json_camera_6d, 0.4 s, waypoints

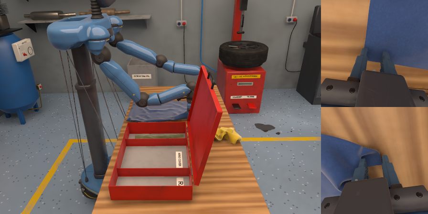R 204 75 1619, 4 89 45, -23 44 -87, 31. L 318 -54 1862, 4 89 46, -99 -2 12, 30. Base. Camera 834, -4 -89 -45
{"right": {"position": [0.204, 0.075, 1.619], "rotation": [0.972, 0.071, -0.225, -0.233, 0.444, -0.865], "gripper": 0.031}, "left": {"position": [0.318, -0.054, 1.862], "rotation": [-0.111, 0.458, -0.882, -0.993, -0.016, 0.116], "gripper": 0.030}, "base": [0.000, 0.000, 0.000]}

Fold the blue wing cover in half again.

{"right": {"position": [0.204, 0.087, 1.625], "rotation": [0.972, 0.070, -0.225, -0.233, 0.445, -0.865], "gripper": 0.029}, "left": {"position": [0.317, -0.044, 1.865], "rotation": [-0.109, 0.458, -0.882, -0.993, -0.013, 0.116], "gripper": 0.030}, "base": [0.000, 0.000, 0.000]}
